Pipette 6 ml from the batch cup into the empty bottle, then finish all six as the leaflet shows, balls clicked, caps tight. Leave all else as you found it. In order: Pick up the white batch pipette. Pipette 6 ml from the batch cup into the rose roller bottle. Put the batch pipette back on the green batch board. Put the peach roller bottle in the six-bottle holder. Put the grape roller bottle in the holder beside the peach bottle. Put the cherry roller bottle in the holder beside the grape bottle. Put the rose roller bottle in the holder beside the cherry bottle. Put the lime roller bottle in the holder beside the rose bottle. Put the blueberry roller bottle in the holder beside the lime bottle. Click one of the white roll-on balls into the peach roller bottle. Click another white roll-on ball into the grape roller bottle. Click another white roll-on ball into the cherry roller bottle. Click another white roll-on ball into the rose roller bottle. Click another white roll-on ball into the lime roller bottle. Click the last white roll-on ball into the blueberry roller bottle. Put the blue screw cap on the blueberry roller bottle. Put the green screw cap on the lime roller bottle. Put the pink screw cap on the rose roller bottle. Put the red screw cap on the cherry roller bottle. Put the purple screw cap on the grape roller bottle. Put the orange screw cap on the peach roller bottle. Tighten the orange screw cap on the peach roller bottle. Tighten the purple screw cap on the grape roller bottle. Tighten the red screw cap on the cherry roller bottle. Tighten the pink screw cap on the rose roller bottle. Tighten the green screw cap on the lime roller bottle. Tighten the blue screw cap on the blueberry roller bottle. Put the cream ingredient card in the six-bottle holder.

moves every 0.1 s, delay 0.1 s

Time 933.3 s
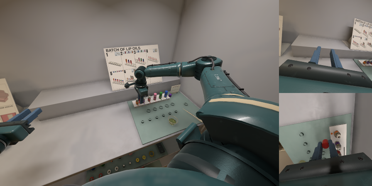C538 R505609369499600498452501588021e572537338 L397571313488514598599500513032e381516205 E463538

R520491521500446500500
R520493523500445500500
R521495523501446500500
R521496523501446500500
R519497521501447500500e502498499
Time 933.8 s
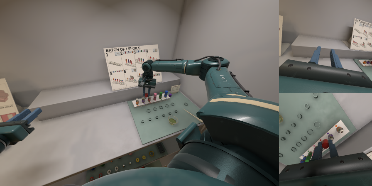C538 R516605379500600498400501510021e577537337 L397571313488514598599500513032e381516205 E463538

R515504516500453499500
R509511510500464500500
R505511505500479500500
R502506502501492500500
R500502500
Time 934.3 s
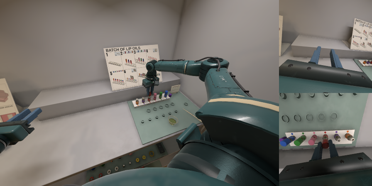C538 R522608385502600499414501449021e577538336 L397571313488514598599500513032e381516205 E463538

hold
hold
hold
hold
R500503501
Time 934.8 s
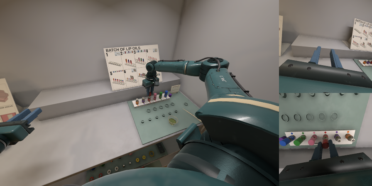C538 R522608385502600500414501448021e577538336 L397571313488514598599500513032e381516205 E463538

R500506502
R500510501
R500511499
R500512499
R500511500500504500500
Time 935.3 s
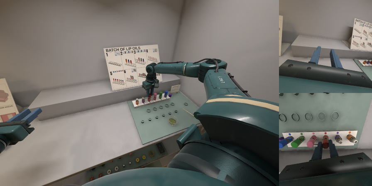C538 R522612386502600499414501449021e576539337 L397571313488514598599500513032e381516205 E463538

R500507501500524500500
R501506500500545500500e500499501
R502506500499557500500e500498500
R502505499499560500500e500499500
R502505499500560500500e500501500
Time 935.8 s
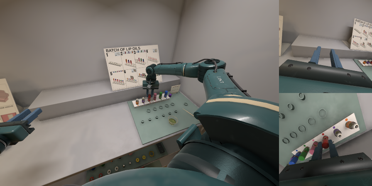C538 R522614386500600498401501510021e576539337 L397571313488514598599500513032e381516206 E463538

R502505499500560500500e500502501
R502505499499560500500e500501500
R502505499499560500500e500501500
R501505499499560500500e500501501
R501505499499560499500e499501501
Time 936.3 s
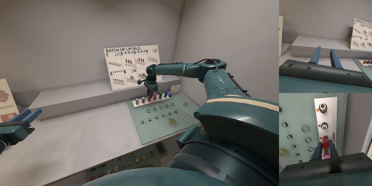C538 R522614387498600499461500592021e576539337 L397571313488514598599500513032e381516206 E463538

R501505498498560500500e499501501
R501505498499560500500e500500500
R501505498499560500500e500500500
R500505498499560500500e499501501
R500505498498560500500e499501501
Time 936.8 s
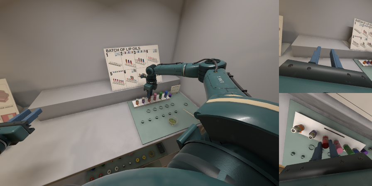C538 R522614387498600501563500578021e576539337 L397571313488514598599500513032e381516206 E463538

R500505499498560500500e499501501
R501505499499560500500e500500501
R500505498499560500500e500500500
R500505498499560500500e500500500
R500505499499561500500e499499501 Le501500500
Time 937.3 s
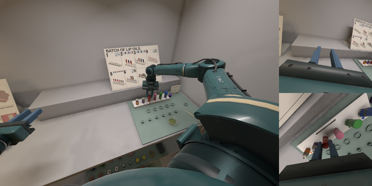C538 R522614386499600502598501482021e575539337 L397572313488514598599500513032e381516206 E463538

R500505499499560500500e499499500
R500505499499560500500
R500505499500560500500
R501505499500560500500
R501505499499560501500e499499500
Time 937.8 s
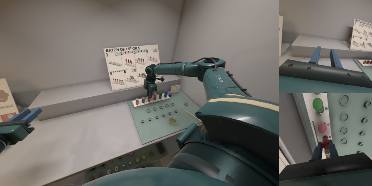C538 R522614386502600502531502405021e575538337 L397571313488514598599500513032e381515206 E463538

R502505499499556501500e500497500
R502503499499536500500
R502501499499515499514
R501500499499504499508
hold
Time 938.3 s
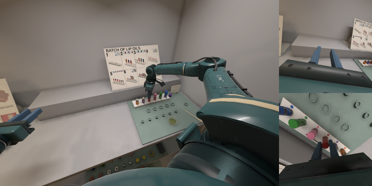C538 R523614385502600501467501405028e575538337 L397571313487514598599500513032e381515205 E463538

hold
hold
hold
R502488501500492500504
R506478504500483500500
